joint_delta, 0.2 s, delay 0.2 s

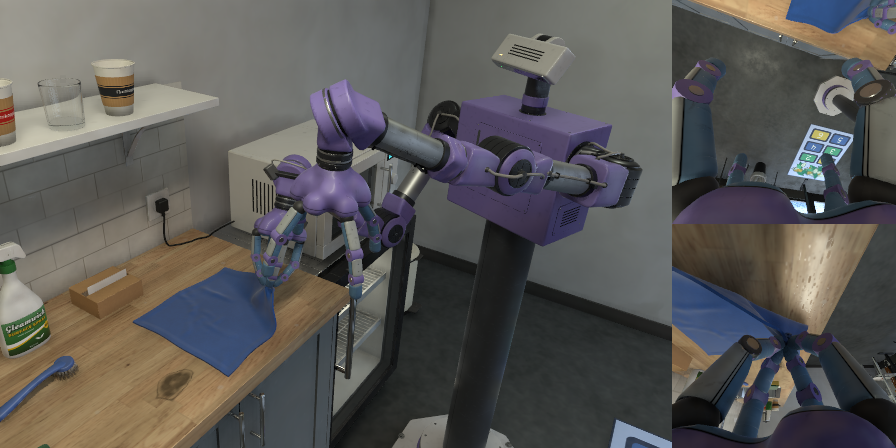R joints 35 -3 95 136 138 63, 705 -191 1021, 37 19 -91, 29 91 30, 0, tips 0 -11 180, 16 5 179, 2 7 181, -10 0 181. L joints 98 -8 17 123 150 -148, 776 139 1275, 2 -6 -100, -11 -99 6, 195, tips 0 110 179, 110 0 179, 0 -110 179, -110 0 179. Camera 1276 827 1772, -54 -71 -45, -81 58 5

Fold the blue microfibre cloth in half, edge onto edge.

R591449314557322611500t500519488i475495484m498471481r529500481 L500500499501499501500
